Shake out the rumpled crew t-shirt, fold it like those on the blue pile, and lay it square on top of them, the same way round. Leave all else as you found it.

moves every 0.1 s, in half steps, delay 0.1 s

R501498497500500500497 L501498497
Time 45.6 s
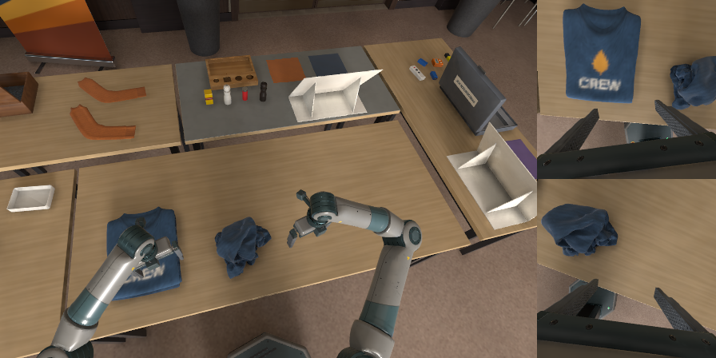C560 R553753336500600500589500546128e629723328 L427760309500600500589500546128e388723240

R488502500500498500500e489496505 L493488497503502501500e497486492
R468510506500496500492e478488510 L482472497507504503500e493468481
R438524514500492500500e458474515 L465448497513508506500e485438462
R410536522500490500493e437460521 L450424496519510507500e482410443
R390544528500486500500e422450523 L438406497524512508500e483394428
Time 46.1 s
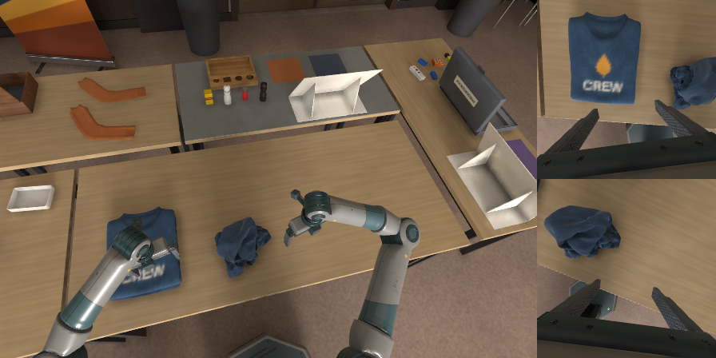C560 R548755337500600500588500548111e627721329 L424756309498600504590500544128e387719237

R379548530503486501493e408456528 L431396499525514510500e485400421
R375550530503484501500e398476530 L426392500528516511500
R375550530503484501496 L428392499528516511500
R385548528501486502500 L435404499525514510500
R402540522501488502500 L450420499520512509500
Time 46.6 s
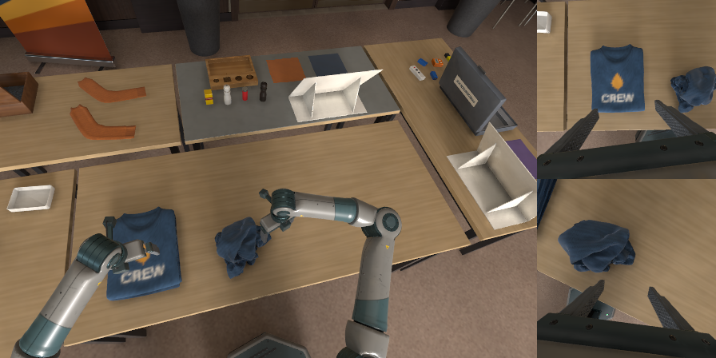C560 R524765344501600500582499557100e609714334 L410736309493597522594499534128e384701223

R433528514 L466444498513508506500
R462516508 L483466499508504505500
R485506502
hold
hold
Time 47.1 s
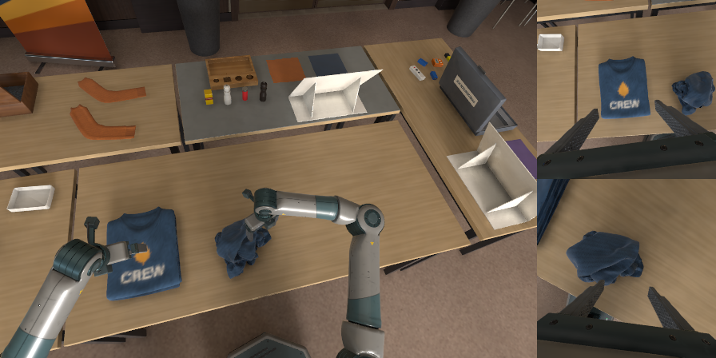C560 R513770346501600500580500560100e597717337 L404727310491595530595500530128e382698218

hold
hold
hold
L502498496
R502496496 L504496495
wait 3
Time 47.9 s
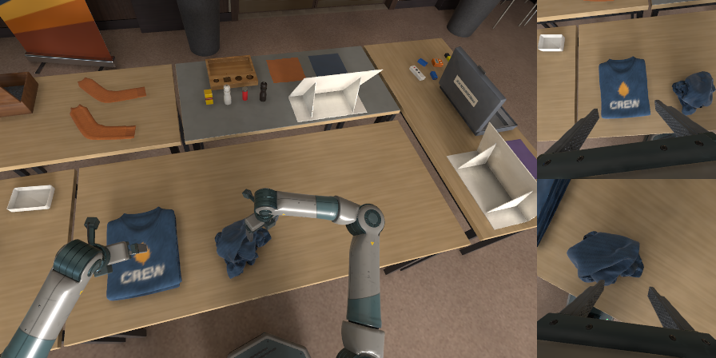C560 R513769346500600500580500560100e597717337 L404727309491595530595500530128e382698218

hold
R496502498500506500500
R489504498500514500497
R482508497500526500507
R475510497500536500497
R472514497500542500500
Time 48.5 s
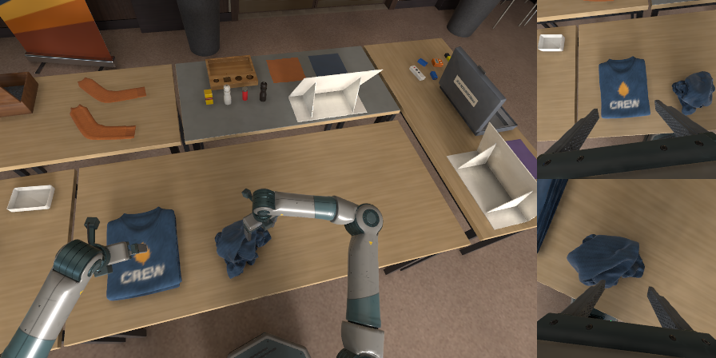C560 R511770346500600500585500553097e595717338 L404727309491595530595500530128e382698218

R469514496501546502496
R467514497501546502500
R467514497501548502497
R469514496500546500500e466500503
R469514496500546500500e468498502
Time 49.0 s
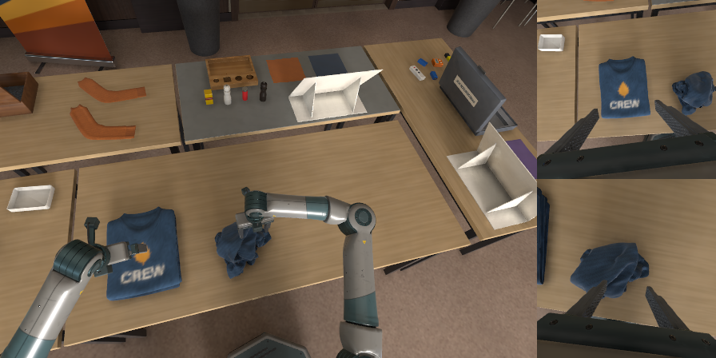C560 R505773346500600500597500524088e590717338 L404727309491595530595500530128e382698218

R470512498500546500500
R467512497501546502495
R467514497501546502500
R470516498500548500500
R473518496500548500500
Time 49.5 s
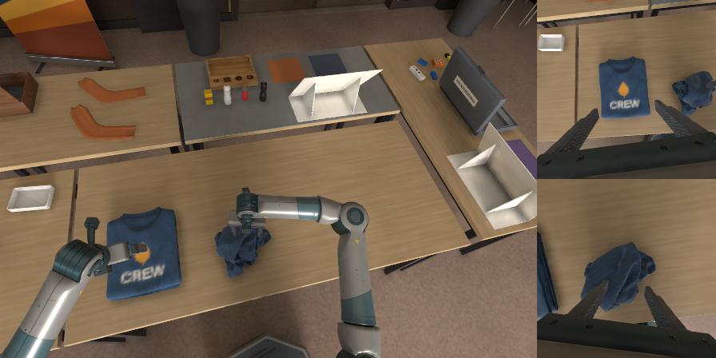C560 R498776345500600500600500492083e584717338 L404727309491595530595500530128e382698218

R476522496500546500497
R475534497501540502507
R475552497501532502500
R482580497501520502500
R491602496e487550506
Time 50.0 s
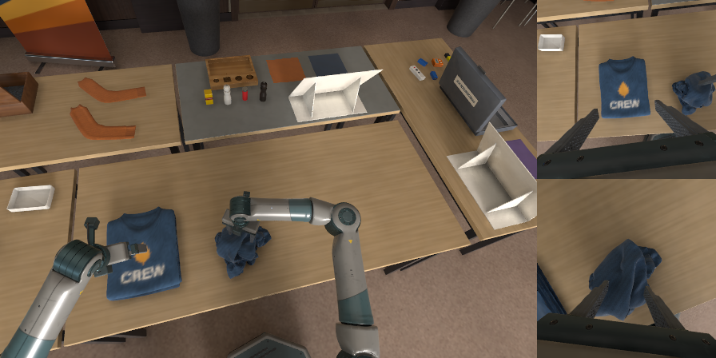C560 R493783345500600500594500465080e579719339 L404727309491595530595500530128e382698218

R499604498500504500500e492554505
R500586500
R502556499
hold
R501510497
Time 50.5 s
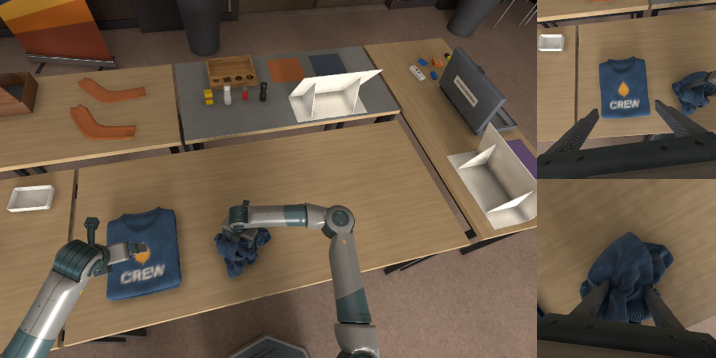C560 R492800345500600500592500462080e577728340 L404727309491595530595500530128e382698218

hold
hold
hold
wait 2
R502500499500500500490
R502500499500500500490
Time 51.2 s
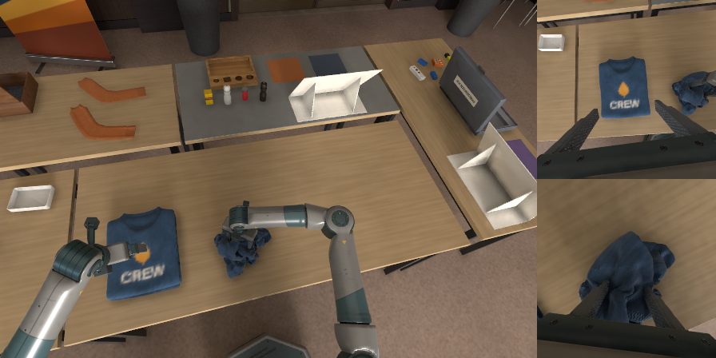C560 R492801345500600500593500462078e577729340 L404727309491595530595500530128e382698218

R502500499500500500490
hold
R502498499500500500496
hold
R502498499500500500490
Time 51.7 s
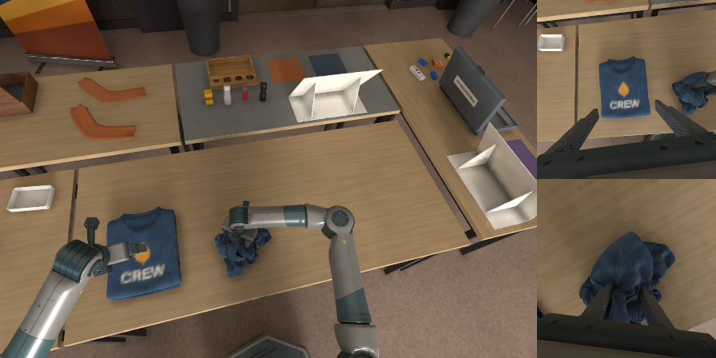C560 R492801345500600500593500462059e577729340 L404727309491595530595500530128e382698218

R502498499500500500490
R502500499500500500490
hold
hold
hold
R502498499500500500490
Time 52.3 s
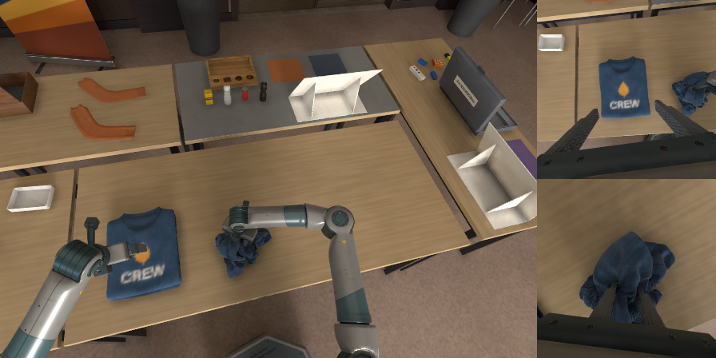C560 R492801345500600500593500462040e577729340 L404727309491595530595500530128e382698218

R502498499500500500490
R501498497500500500490
hold
R501498497500500500497
hold
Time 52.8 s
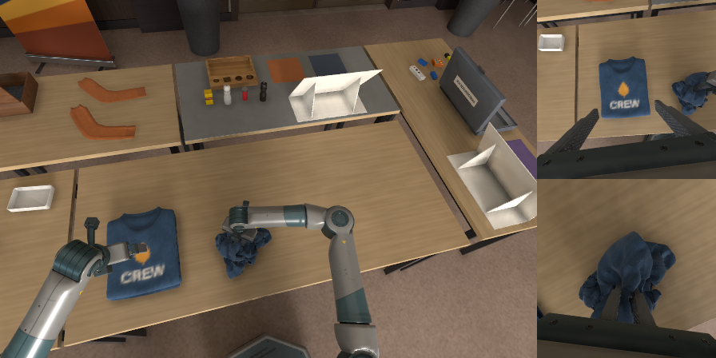C560 R492801345500600500593500462021e577729340 L404727309491595530595500530128e382698218

R502500499500500500490
R502500499501500502490
R502500499501500502492
R502500499500500500492
R502498499500500500493
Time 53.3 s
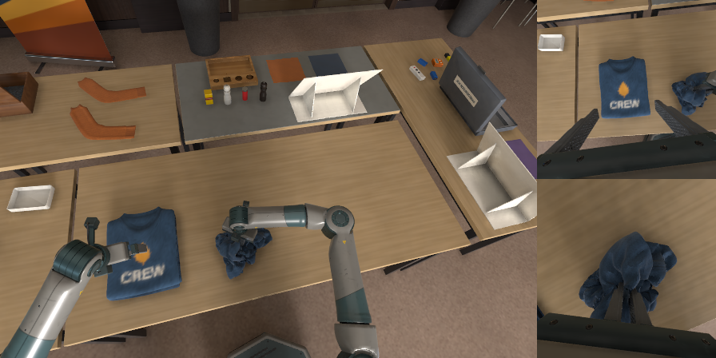C560 R492801345500600500593500462014e577729340 L404727309491595530595500530128e382698218

R502498499500500500493
R502498499500500500493
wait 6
R501498497 L502496499
R502490499e497492499 L502488499e501490502
R502478499e497480499 L502476499e501476502
R502462499e497466499 L503462498e499464503
R502450499e497454499 L502450496e500454504
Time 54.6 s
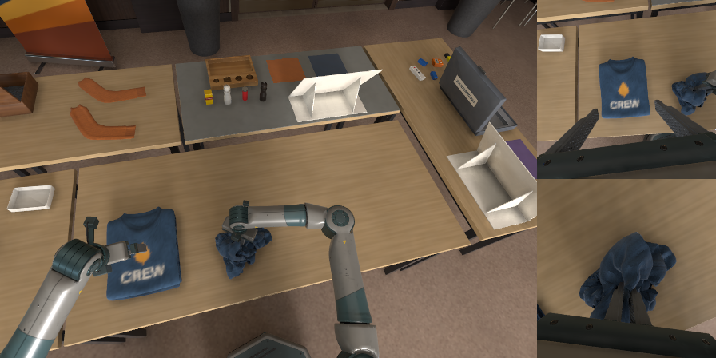C560 R492800345500600500593500462013e577728340 L404726309491595530595500530128e383697218

R501438497e497446499 L502438496e502446506
R501430497e497440499 L502430499e504440507
R502432499e497440499 L502432499e504440507
R502436499e497444499 L502436499e503444505
R502442499e496448500 L502444499e500448504
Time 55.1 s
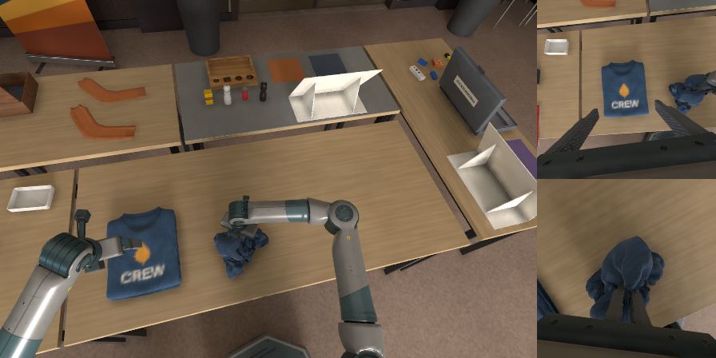C560 R492788345500600500593500462013e577717340 L404714309491595530595500530128e383686218

R502438499e496446500 L502440499e502446506
R502440499e496446500 L503442498e500446504
R502440499e496444500 L502440496e500444504
R501440497e496444500 L502440496e500444504
R501438497e496442500 L502438499e500442504
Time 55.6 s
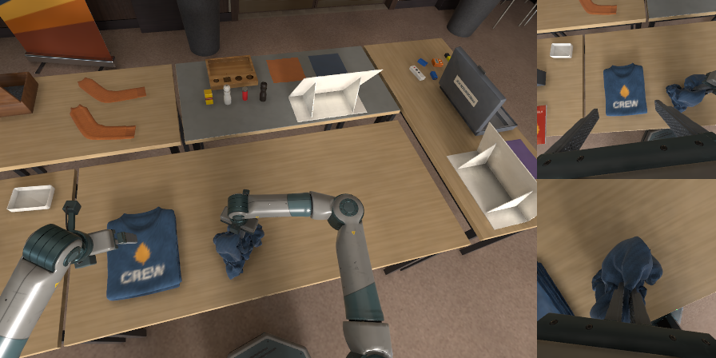C560 R492777345500600500593500462013e577705340 L404703309491595530595500530128e383675218

R501438497e496442500 L502438499e502442506
R502438499e496442500 L502438499e502442506
R503436498e497442499 L503436498e502442506
R503438498e497442499 L503438498e500442504
R503434498e497440499 L503436498e500440504
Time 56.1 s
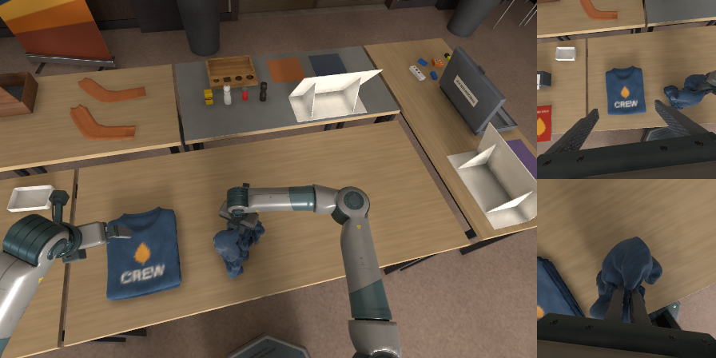C560 R492765345500600500593500462013e577694340 L404691309491595530595500530128e383663218

R502434499e496440500 L503436498e500440504
R502434499e496440500 L501434497e500440504
R502436499e496440500 L501436497e500440504
R501442497e496444500 L501442497e500444504
R501452497e496450500 L503452498e498450504
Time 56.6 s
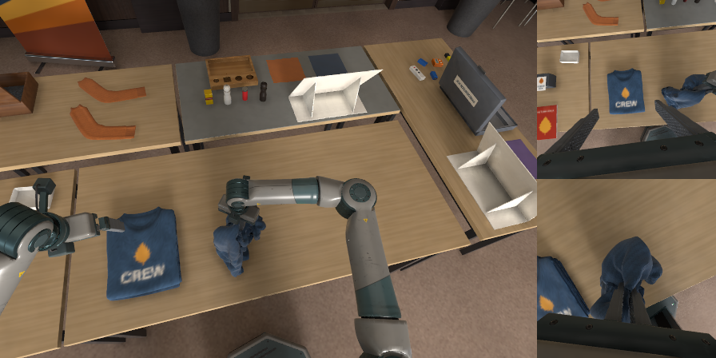C560 R492753345500600500593500462013e578681340 L404678309491595530595500530128e383650218

R501466497e496464500 L503466498e499466506
R502478499 Le500478504
hold
hold
hold
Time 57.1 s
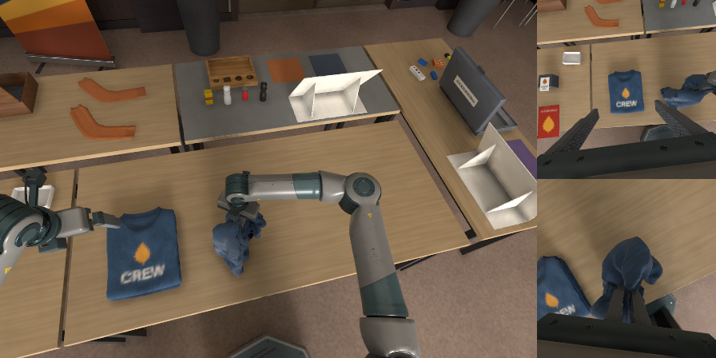C560 R492747345500600500593500462013e577674340 L404672309491595530595500530128e382643217

R503496498 L503494498
hold
hold
hold
hold
R502484499499500503500 L504502495498496494500
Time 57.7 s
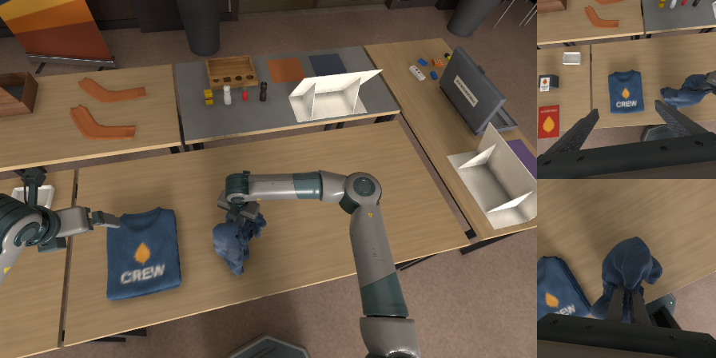C560 R492746345500600500593500462013e578674340 L404672309491595530595500530128e382643217

R503470501502500506500 L509506492497492488500
R502448503502500511500 L513512487495486477500
R503434505504500514500 L515516483492480469500
R504424507504500517500 L516520480491478463500
R506422506504500517500 L518520479490476462500
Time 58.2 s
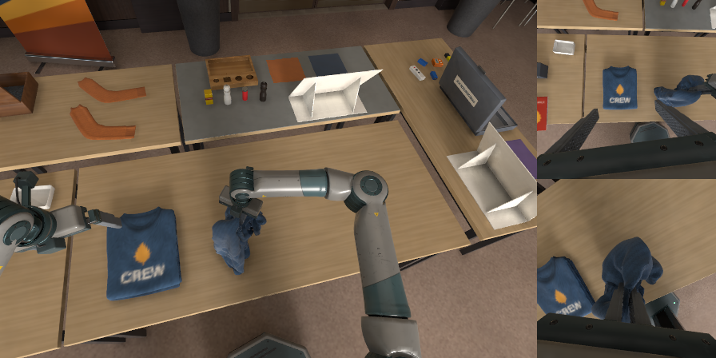C560 R492739346494600501592506462013e581671340 L406674308501596527592489538128e382645217

R505420508505500518500 L518520479489476460500
R505418508505500518500 L517518482489476460500
R505418508505500518500 L517520482489476460500
R504418507503500519500 L517518482490476462500
R503418508503500519500 L517518482488476463500
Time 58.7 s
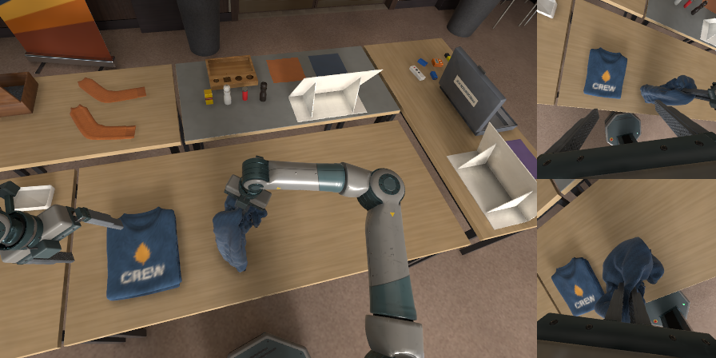C560 R493723348482598504591518462013e589666339 L409679304523595521579469553128e379651215

R503418508502500518500 L517516482490476462500
R504416510505500518500e528472492 L518518484489476460500
R504414510505500518500 L516518485489474460500
R503414508505500518500 L515518483489474460500
R503414508505500518500 L518514484490476462500
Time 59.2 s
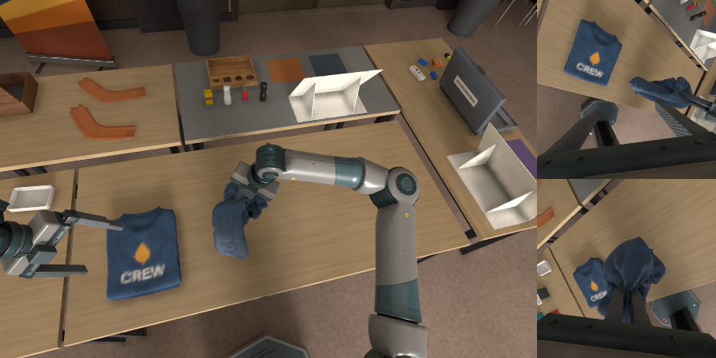C560 R493707350471595507588530463013e596661337 L412683301544587520558455568128e375658211

R504416507505500518500 L518514484490476462500
R505416504505500518500 L516514485490476462500
R506416506505500518500 L514516484489476460500
R503416505503500519500 L515514483489476460500e486538466
R504416507503500519500 L515514486489476460500
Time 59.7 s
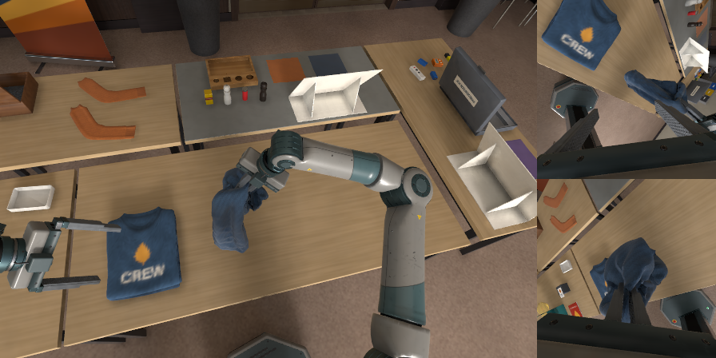C560 R494691352459591509584541464013e602657336 L415686299562575523532449580128e372666205

R504416507504502521500 L515514486490476462500
R507416507506502520500 L515514486490476462500
R507414507506500520500e520480490 L512512485490476462500
R507412507505500518500 L512512485489476460500
R508412509505500518500 L510512486489474460500
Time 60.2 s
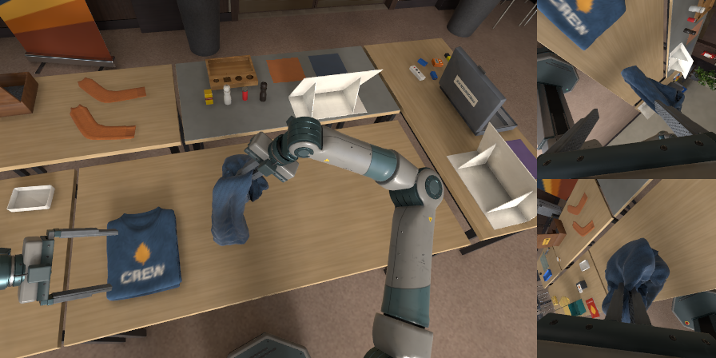C560 R494675354448585512578552465012e606653334 L417689296576558530504450586128e369674196

R507414507505500518500 L513514487489474460500
R508416509506500520500 L511512488490474462500
R505416508506500520500 L510512486490476462500
R505416508506500520500 L510512486490476462500
R503414508503500519500 L510512486489476460500
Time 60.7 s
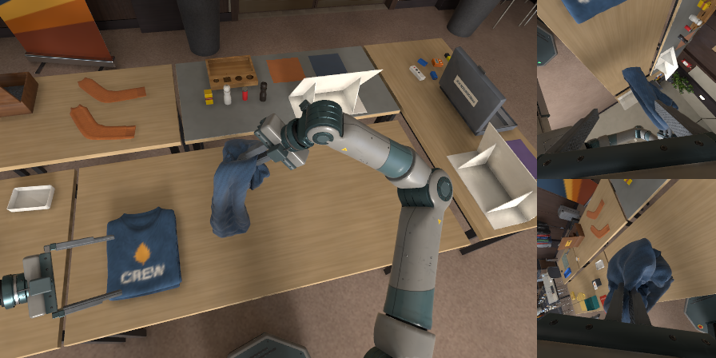C560 R495659356438577514571562467012e609650332 L419692294583539540477459588128e368682185

R504414507503500519500 L509512487490476459500
R504414507505500518500 L509512487490476459500
R504414507506500520500e503480493 L508514490490476462500
R504414507506502520500 L507514488490474462500
R506414506506502520500 L507514488490476462500
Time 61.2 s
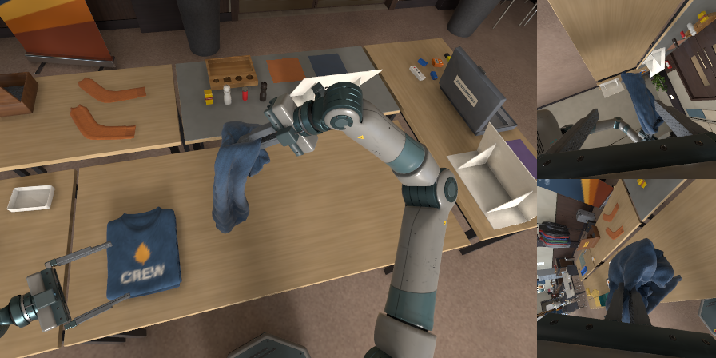C560 R496642357429569516563571468012e610647331 L420695292583519552453476585128e368688173

R507414507506500520500 L506514487490476462500
R507416507505500518500 L504512488490476462500
R507428507504500517500 L504512491491478468500
R506440506502500515500 L503510493493484474500
R506462501 L504506495496490483500
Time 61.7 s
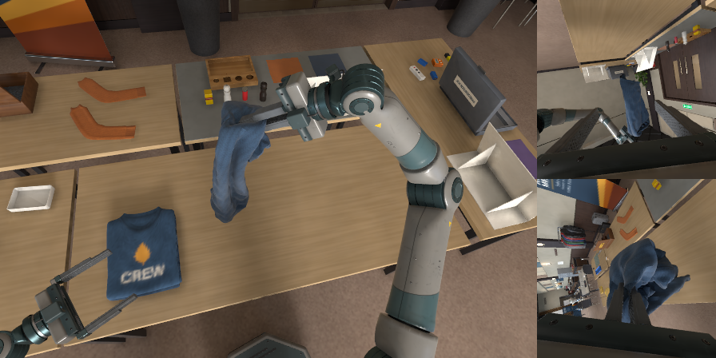C560 R496626359422560518554579470012e611643329 L421698290576503564436495577128e369692162

R504478500
hold
hold
hold
hold
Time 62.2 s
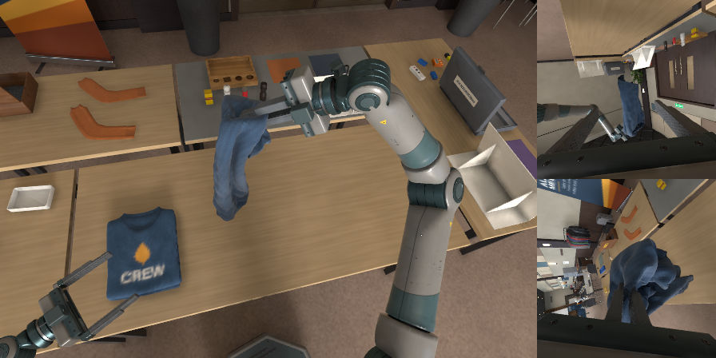C560 R497623359420558518551581471012e611642329 L421698290575500567433500575128e370693160

hold
hold
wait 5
L514508507501498497500
L528522518504498495500e498518527
L550542534506498491500
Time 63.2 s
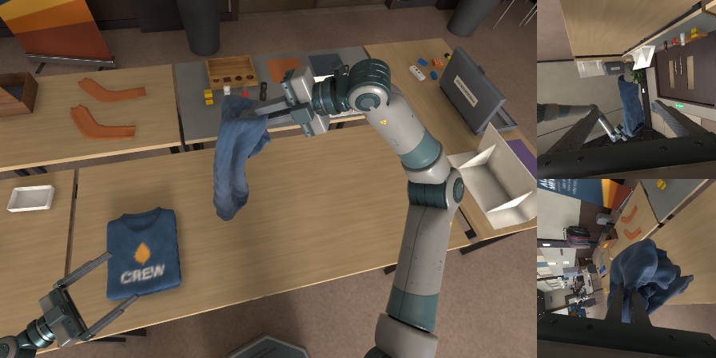C560 R497623359420558518551581471012e611642329 L421699290574499567433500574128e370693160

L565558546510498489500
L574570557511496488500
L576574560513496487500
L576576560513494487500
L578578559515494486500
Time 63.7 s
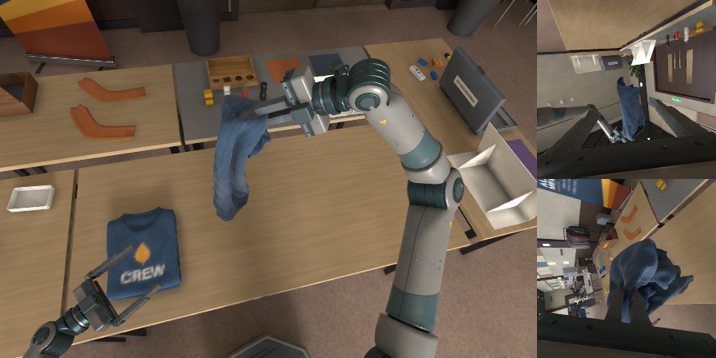C560 R497623359420558518551581471012e610642329 L433710300573490568432500573128e371705171

L580576558515494486500e543620575
L583576559512496485500e553622575
L582576562512496485500e563620576
L582576562512496485500e573622574
L581576560513494487500e581618572
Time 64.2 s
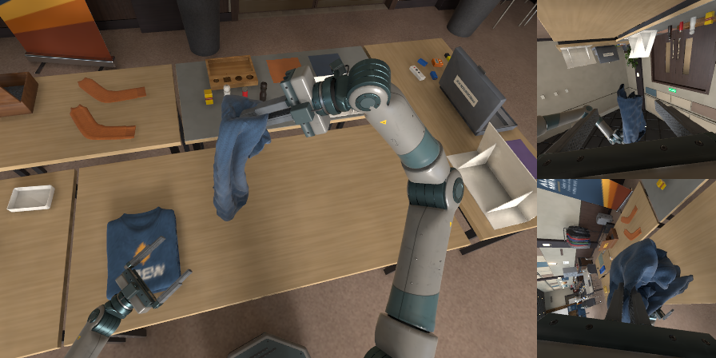C560 R497623359420558518551581471012e610642329 L448725312570477568430500572128e379728185

L579574557513494487500
L569564549511496488500
L555550538508496490500
L534530523
hold
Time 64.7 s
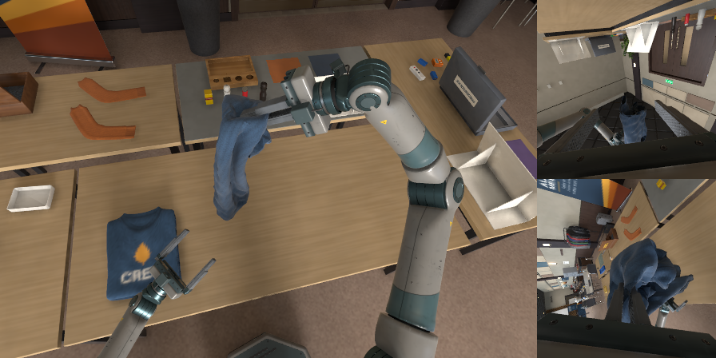C560 R497623360420557518551581470012e611642329 L462739323565465567428500570128e395749197

hold
L502500499
hold
hold
L509492504505498497494
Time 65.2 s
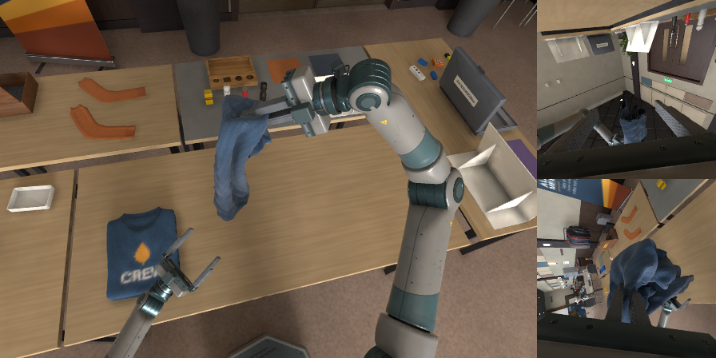C560 R497623359420557518551581471012e611642329 L464741325564464568428501569128e397752199

L518484510512494492483
L532474520519490485500
L542466528526488481489
L549460533529486479500
L550456534531484478488e608566554
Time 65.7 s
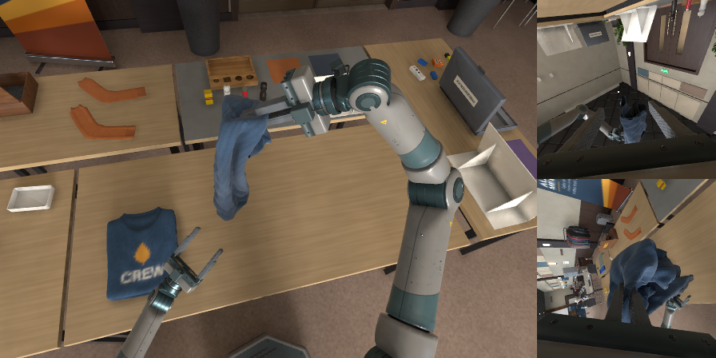C560 R497623359420558518551581471012e611642329 L469737328558452566425499566100e405759202

L550456534531484478500
L549456533530484476489
L550456534530484476500
L552456533532484475489e645542567
L552458533533484477500e654534570
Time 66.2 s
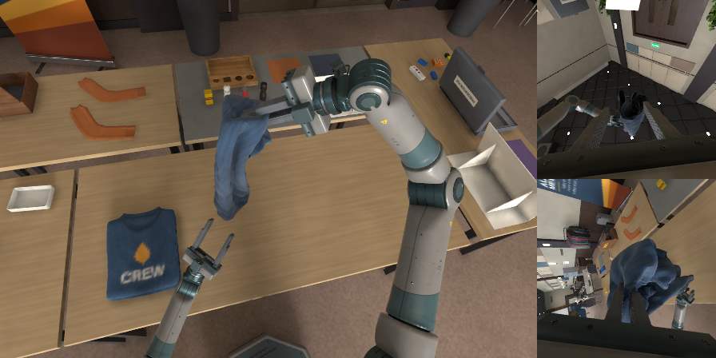C560 R497623360420557518551581470012e610642329 L479729336543431559418498557066e427770212

L550460530531484478494e658524570
L544464524526486481500e635510563
L536472520520490483500e603498553
R497496495 L524482511
L509488504506496494500
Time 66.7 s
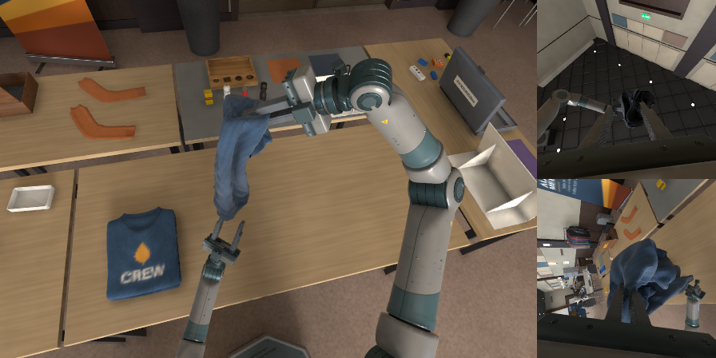C560 R497623360420557518551581470012e610642329 L489723342527416548413500549060e455775225

L502494499
hold
hold
hold
hold
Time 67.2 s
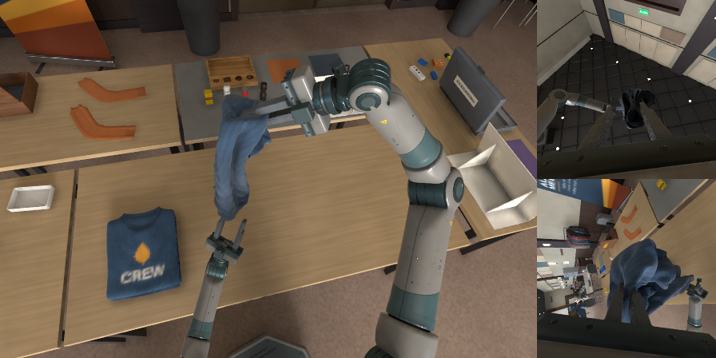C560 R497623360420557518551581471012e610642329 L489722342525415547412500548060e458775227

hold
L498496497
hold
hold
hold
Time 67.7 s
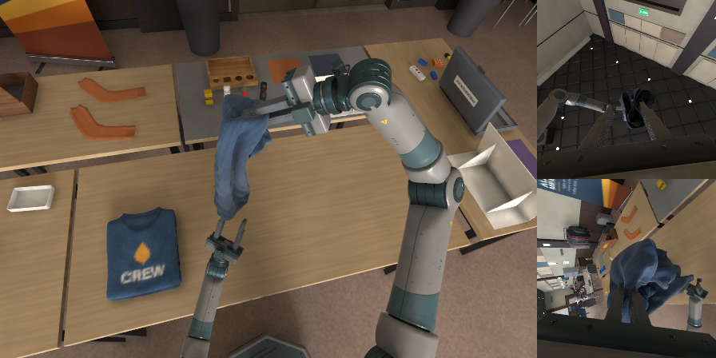C560 R497623360420557518551581470012e610642329 L489722342525415547412500548060e458775227

L498498497
hold
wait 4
L501490502502500499503
L505480508502500499496
L510466520
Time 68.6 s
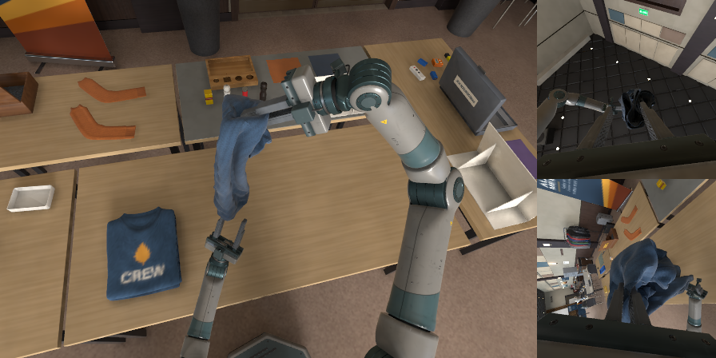C560 R497623360420557518551581470012e610642329 L489721342525415547412500548063e458775227

L513456527500500500490
L515450531
L513448532500500500489
L511452529
L508462523
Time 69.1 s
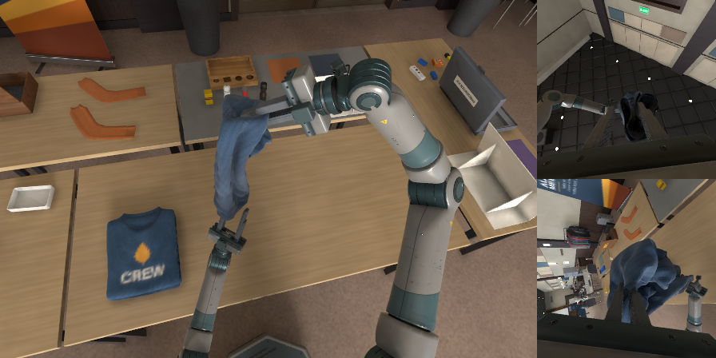C560 R497623360420557518551581470012e610642329 L492713349525415546412500548052e460772233

L504474514
hold
hold
hold
L500496496500500500483
